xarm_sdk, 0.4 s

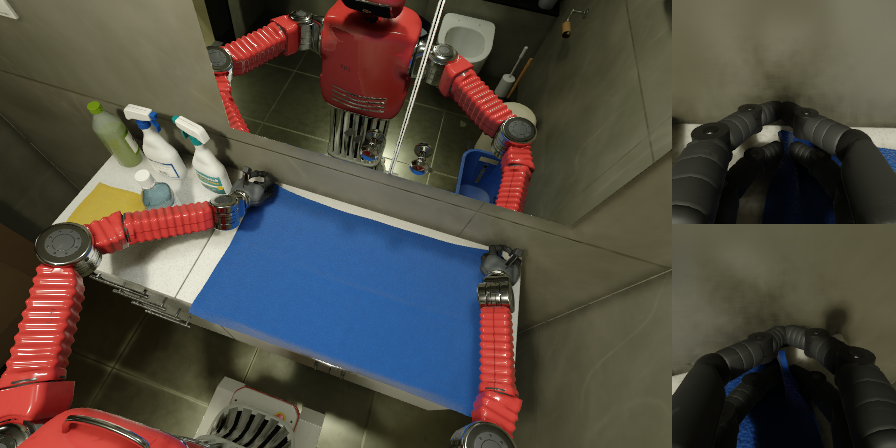R 817 -574 35, 83 -23 -50, -26 -96 0, 0, tips 18 -3 147, 18 6 148, -18 7 148, -18 -7 147. L 817 174 35, 87 0 -50, 0 -100 0, 0, tips 19 2 147, 18 -7 148, -18 -6 147, -18 11 147. Camera 257 -206 922, 48 11 -87, 32 -95 5
right.set_servo_cartesian([816.6, -574.0, 34.9, -179.7, -59.7, -15.5])
right.set_gripper_position(0)
right.move_thumb(18.3, -3.2, 146.7)
right.move_index(18.4, 6.0, 147.6)
right.move_middle(-18.4, 7.3, 147.6)
right.move_ring(-18.4, -7.4, 147.0)
left.set_servo_cartesian([817.4, 174.2, 35.4, 179.8, -60.0, 0.0])
left.set_gripper_position(0)
left.move_thumb(18.6, 2.1, 146.7)
left.move_index(18.4, -7.1, 147.8)
left.move_middle(-18.4, -5.6, 147.2)
left.move_ring(-18.4, 11.3, 147.2)

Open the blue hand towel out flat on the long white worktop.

right.set_servo_cartesian([820.8, -574.3, 34.5, -179.9, -59.9, -15.4])
right.move_thumb(18.3, 22.4, 130.5)
right.move_index(18.4, -32.4, 121.0)
right.move_middle(-18.4, -31.0, 121.0)
right.move_ring(-18.4, 30.4, 121.8)
left.set_servo_cartesian([821.8, 175.5, 34.7, 179.8, -60.2, 0.0])
left.move_thumb(18.5, -24.3, 129.5)
left.move_index(18.4, 31.8, 121.0)
left.move_middle(-18.4, 32.2, 120.4)
left.move_ring(-18.4, -28.1, 122.4)
